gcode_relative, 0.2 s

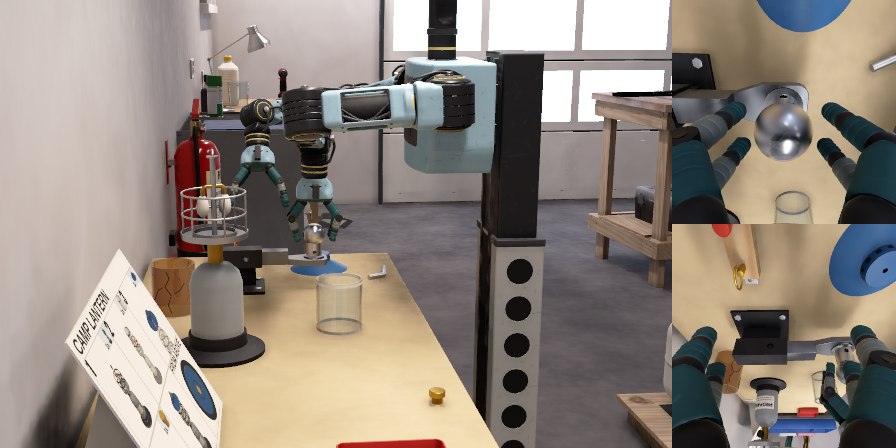R 461 -211 177, -1 42 -91, -100 -4 0, 112, tips 19 -65 131, 19 65 131, -19 65 131, -19 -65 131. L 328 -68 126, 1 -1 -100, -100 -6 -1, 63, tips 19 40 131, 19 -40 131, -19 -40 131, -19 40 131. Base. Camera 369 1998 614, -4 -97 -22, -100 4 0

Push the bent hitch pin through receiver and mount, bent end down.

T1 G91 G1 X-8.3 Y-0.1 Z-1.2 A-1.1 B-0.3 C3.7 S100.9
T1 M100 (thumb) 0.0 1.5 0.2
T1 M100 (index) 0.0 -2.5 1.1
T1 M100 (middle) 0.0 -2.5 1.1
T1 M100 (ring) 0.0 3.5 1.1
T2 G91 G1 X0.6 Y-0.7 Z22.2 A0.0 B0.0 C0.0 S63.0
